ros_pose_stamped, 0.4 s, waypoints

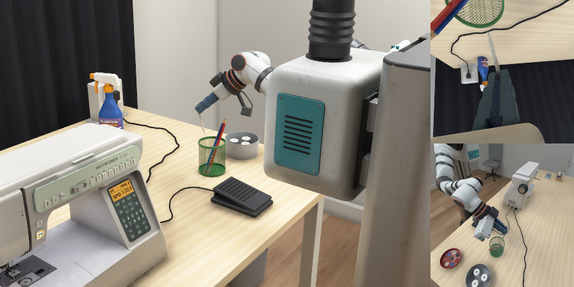R 589 -383 206, 71 20 -67, -35 93 -9, 7. Camera -267 721 699, 54 -74 -40, -81 -59 0
pose: {position: {x: 0.5892, y: -0.3832, z: 0.2061}, orientation: {x: -0.183, y: 0.895, z: 0.031, w: 0.405}}
gripper: {position: 0.0071}

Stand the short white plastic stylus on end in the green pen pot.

pose: {position: {x: 0.5973, y: -0.3982, z: 0.2055}, orientation: {x: -0.180, y: 0.887, z: 0.028, w: 0.424}}
gripper: {position: 0.0000}
